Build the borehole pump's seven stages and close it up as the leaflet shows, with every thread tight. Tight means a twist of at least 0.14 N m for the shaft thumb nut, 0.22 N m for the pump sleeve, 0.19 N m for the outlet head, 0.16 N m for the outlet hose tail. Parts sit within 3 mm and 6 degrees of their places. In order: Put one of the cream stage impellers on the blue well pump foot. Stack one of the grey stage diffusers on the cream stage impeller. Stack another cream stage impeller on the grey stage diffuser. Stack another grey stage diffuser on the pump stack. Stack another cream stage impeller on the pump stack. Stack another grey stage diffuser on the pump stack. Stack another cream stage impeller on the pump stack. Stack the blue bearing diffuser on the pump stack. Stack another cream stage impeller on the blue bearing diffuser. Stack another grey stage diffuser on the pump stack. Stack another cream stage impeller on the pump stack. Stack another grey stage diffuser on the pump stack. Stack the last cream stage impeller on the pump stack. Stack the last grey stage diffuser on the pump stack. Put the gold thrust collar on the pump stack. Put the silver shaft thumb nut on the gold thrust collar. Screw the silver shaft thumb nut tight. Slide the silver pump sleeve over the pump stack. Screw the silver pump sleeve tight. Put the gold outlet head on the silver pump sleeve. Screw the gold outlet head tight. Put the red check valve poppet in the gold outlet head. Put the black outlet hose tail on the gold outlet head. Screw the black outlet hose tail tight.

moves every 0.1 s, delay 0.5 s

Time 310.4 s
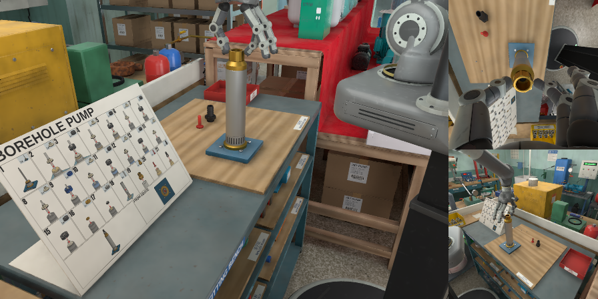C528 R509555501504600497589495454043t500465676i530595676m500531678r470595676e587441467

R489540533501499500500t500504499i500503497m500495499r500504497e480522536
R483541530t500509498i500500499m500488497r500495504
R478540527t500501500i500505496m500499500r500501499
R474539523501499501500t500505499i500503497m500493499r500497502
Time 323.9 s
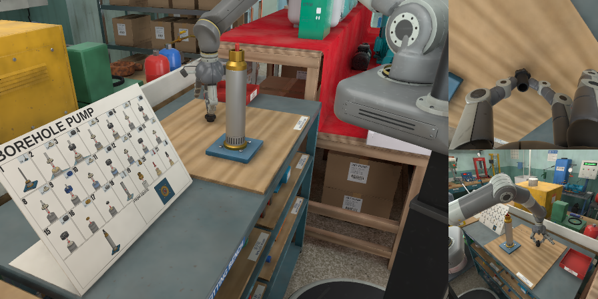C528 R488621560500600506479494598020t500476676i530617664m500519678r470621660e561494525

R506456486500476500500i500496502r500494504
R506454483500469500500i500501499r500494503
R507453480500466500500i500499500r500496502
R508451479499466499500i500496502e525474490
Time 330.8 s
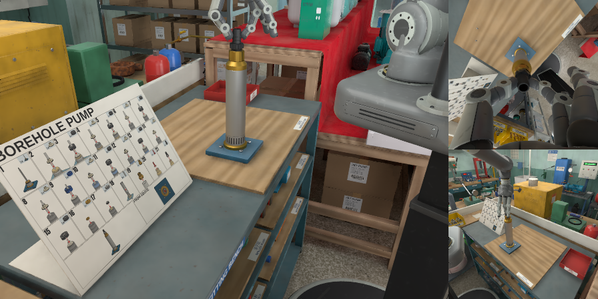C528 R509544501506600500598494518019t500477675i530595676m500520678r470594676e591440469

Rt500498500m500502500
R499501501500495500500t500496500m500503500
R500500500500482500500t500494500i500505497m500507500r500506498
R500500500500468501500i500516491m500507499r500518491
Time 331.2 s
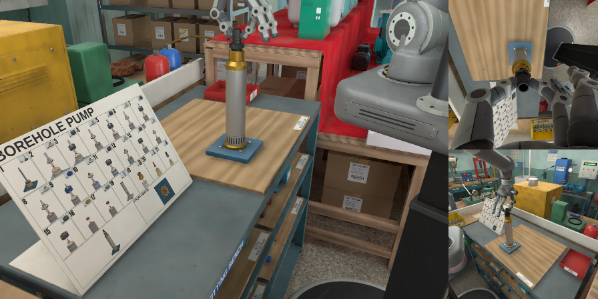C528 R509544501505600496586493449020t500477675i530595676m500520678r470594676e591441469

R500500500500457501500i500520488r500520489
R500500500501451500500t500498500i500519488m500502500r500518489
R500500500501449500500i500514490r500513490e503500502
R500500500500450500500i500509493r500509493
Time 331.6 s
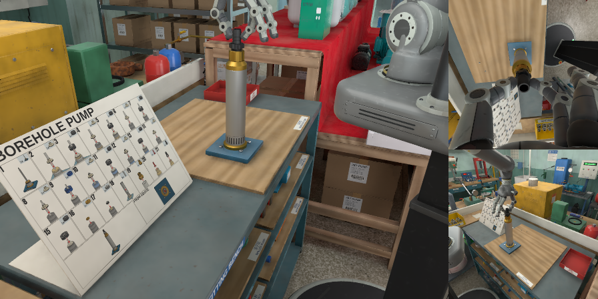C528 R508544501505600496586493449025t500475675i530595676m500523678r470594676e591441469

R501499500499451500500i500505496r500506495
R500499500500451500500i500503497
R499499500500451500500r500501499
R500499500500451500500
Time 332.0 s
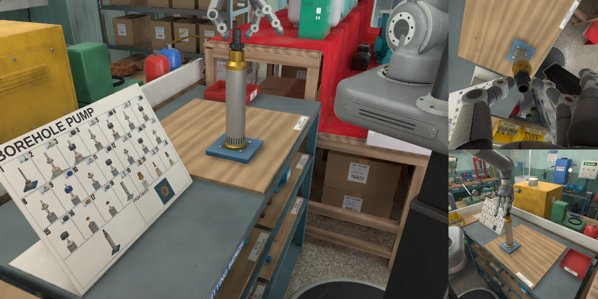C528 R509544501506600500599494509036t500470675i530614665m500529678r470615665e591440469

R500500500500452500500e506499499
R500500499500453500500i500501500r500502498
R500500499500454500500
R499499499500454500500
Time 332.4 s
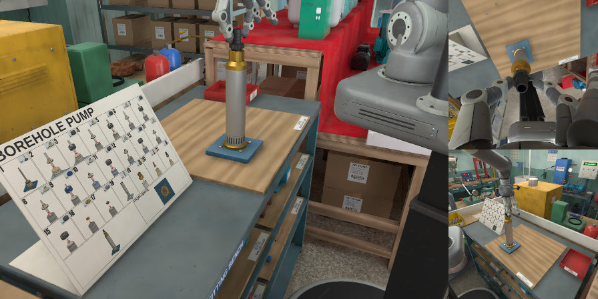C528 R509544502505600504565494576037t500470675i530623658m500530678r470624657e593440469

R500499500500454500500e505500503
R500500500500454500500
R500500500500454500500
R500499499500453500500e506502510
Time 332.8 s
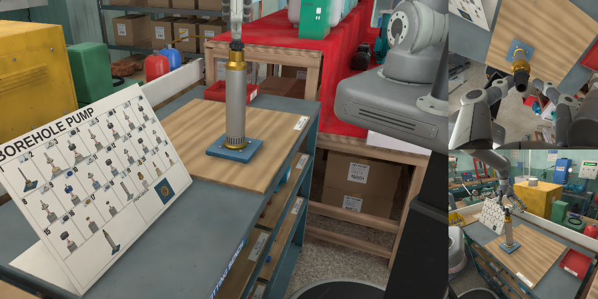C528 R509544502501600506495494600037t500469675i530625656m500530678r470623659e595440468

R500500499500452500500
R501500500500450500500
R501500500500448500500e509507528
R500500499500447499500
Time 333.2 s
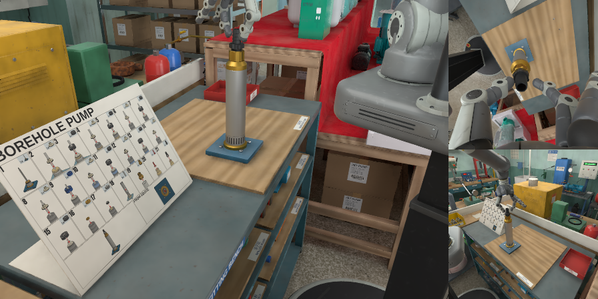C528 R508544502496600505431493572037t500469675i530625657m500530678r470623659e597440469

R500500500500447499500
R500500500500447500500
R501500500500447500500r500502498
R501500500500453500500t500508500m500491500
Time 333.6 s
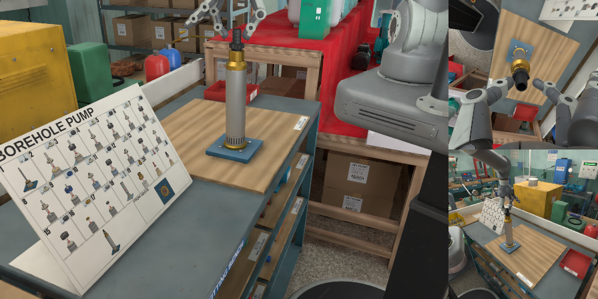C528 R508544502493600501400493505037t500469675i530625657m500530678r470623659e600441474

R500500500500463500500t500511500m500488500
R500500500500477499500t500511501m500488500
R500500499t500500499m500498499r500502498
R500500499500499500500t500502498i500497503m500495497r500499500
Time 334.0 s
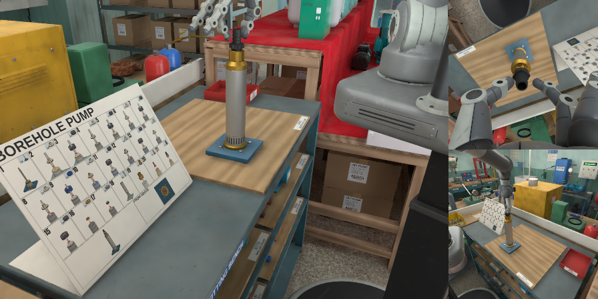C528 R507544501495600496430493429037t500469675i530625657m500530678r470623659e604446490

Rt500507496i500493506m500489494r500496503
R500500500500501500500t500509497i500492507m500488495r500493505
R499500500500509500500t500510497i500492506m500487496r500494504
R499499499500523500500i500492506r500497502e500495491
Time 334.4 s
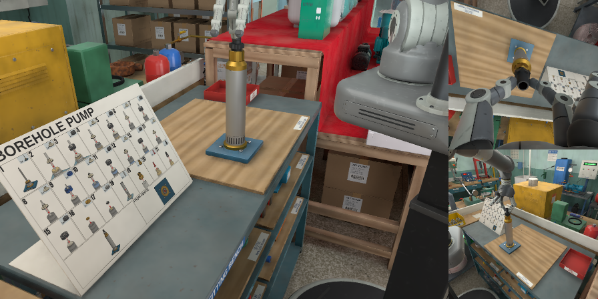C528 R507544501497600494477493403022t500476676i530625657m500521678r470622659e605451499

R500499499500536500500i500492506r500499500
R499500500500547500500t500510497i500492505
R499500499500553500500i500494504
R499500499500554500500
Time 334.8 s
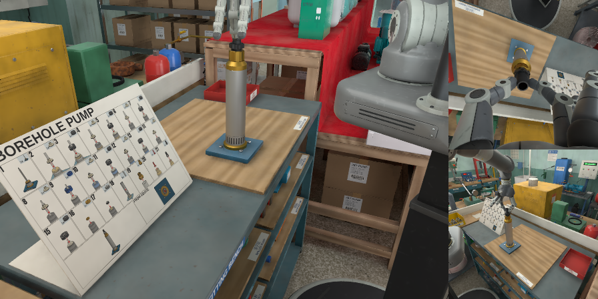C528 R508544501498600494480493402020t500476675i530619662m500519677r470613666e605451499

R499500500500553500500i500495502m500489496r500505497
R499500499500553500500i500497502
R500500499500552501500i500496502e493493473
R499500500500551501500i500496502
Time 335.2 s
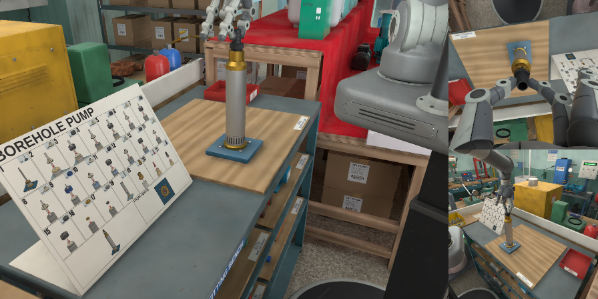C528 R507544501495600496434494425020t500476675i530609669m500519677r470604673e604447491

R499500500500549500500i500498501
R499500499500547500500i500497501
R499500499500546500500
R499500499500547500500
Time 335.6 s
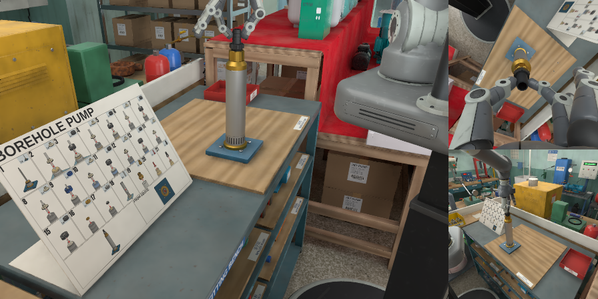C528 R508544502494600501400494498020t500476675i530603673m500518677r470606672e600441476

R499500500500547500500i500497501
R499500500500546500500
R499500500500546500500e497501503
R499500500501547500500
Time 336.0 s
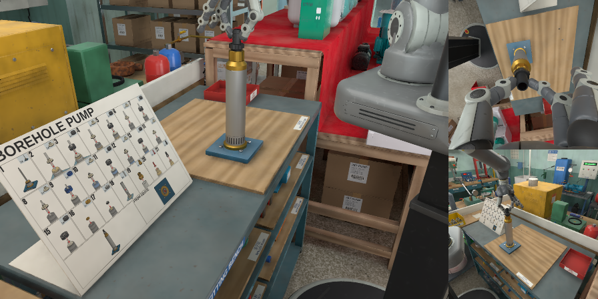C528 R509544502496600505427494568020t500476675i530600674m500518677r470608671e597440468

R499500500501548500500
R499500500500549500500
R499500501500549500500
R499500501500549500500e497501505
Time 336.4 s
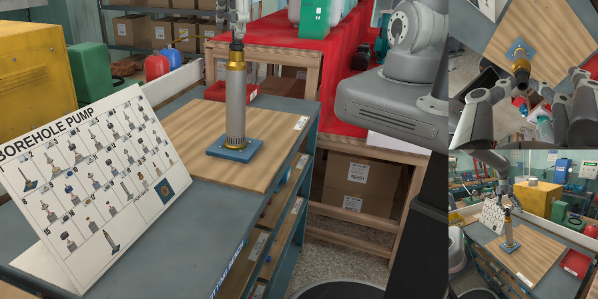C528 R509544502501600506491494599020t500476675i530596676m500519677r470608671e595440467

R499500501500550500500
R500500501500550500500
R500500500500551500500
R500500500500550500500
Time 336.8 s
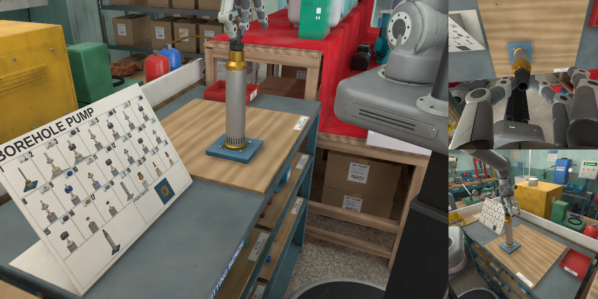C528 R509544501505600505561493579020t500477675i530595676m500519677r470608671e593440468

R500500500500542500500
R500500500500533500500t500508497i500499500m500490496
R500500500500518500500t500503499m500496499
R500500500500505500500t500499500i500501500m500501500
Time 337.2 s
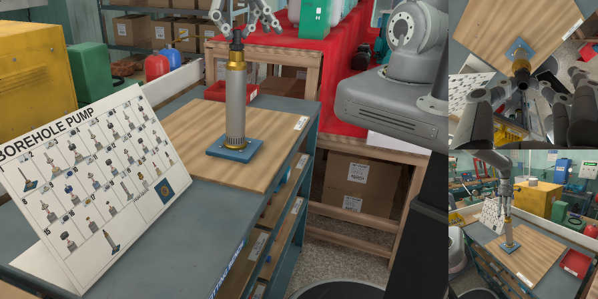C528 R509544500507600500599493514020t500477675i530595676m500519677r470608671e592440469

Rt500498500i500501500m500502500
R500500500500498500500t500497500m500503500
R500500500500487500500t500496500m500504500e502501504
R500500501500474500500t500494500i500513493m500506500r500508495
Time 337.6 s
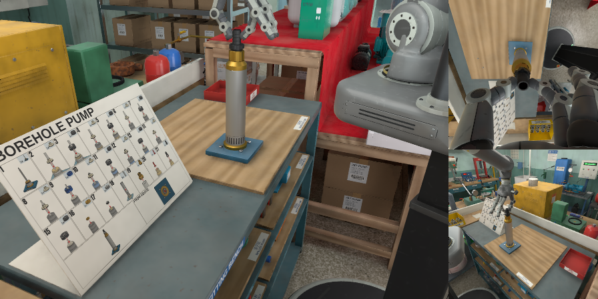C528 R508544500505600496587494451020t500477675i530595676m500520677r470608671e591440468

R501500501500461500500t500496500i500519489m500505500r500511492
R500500500500452500500t500497500i500519488r500509493
R500500500500450500500i500515489m500502500
R500500501500451500500i500511492r500505496
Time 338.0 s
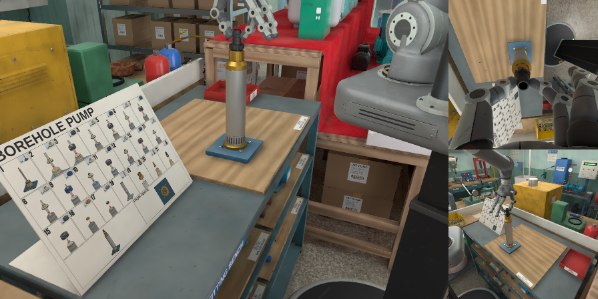C528 R508544500505600496585494447025t500475675i530596676m500522678r470608671e591440468

R500500501500451500500i500507494e504499500
R500500499500451500500i500504497
R500500500500451500500r500505495
R500499500500451500500r500505496
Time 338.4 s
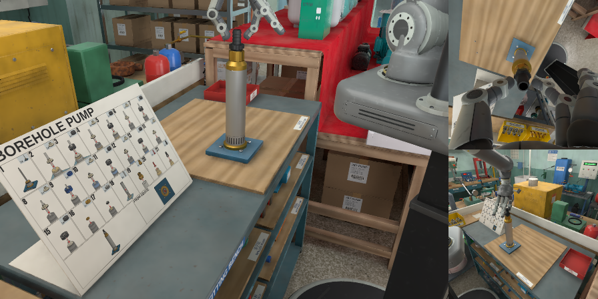C528 R509544500506600499600494501035t500470676i530613666m500528678r470616665e591441469

R501500500500452500500r500505496e506499499
R500500500500453500500
R500500501500453500500r500503497
R499499500500453500500r500501499
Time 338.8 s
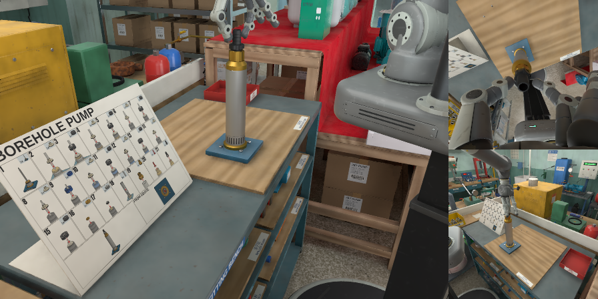C528 R509544501506600503577494563037t500469676i530623658m500529678r470619662e593440469

R500499500500454500500
R500500500500454500500e505500504
R500500500499453500500
R500500500499453500500
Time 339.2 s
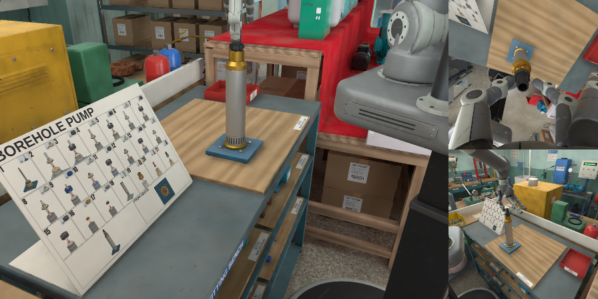C528 R509544502501600507504493600037t500469676i530625657m500529678r470624658e595440468

R500500500500452500500e506503513
R500500499500451500500
R500500500500450500500
R501500500500450500500e509508530
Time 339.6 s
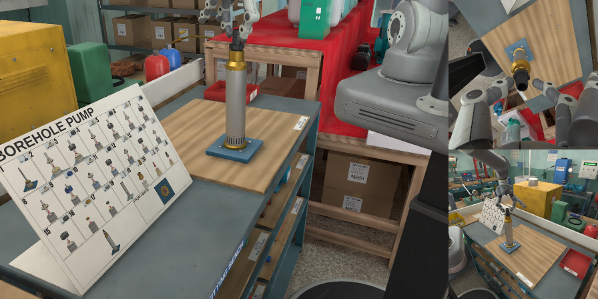C528 R508544502496600506436493577037t500469676i530625657m500529678r470625657e597439468

R501500500500448500500
R500500500500447500500
R500500500500447500500
R500500500500448500500t500504500m500496500
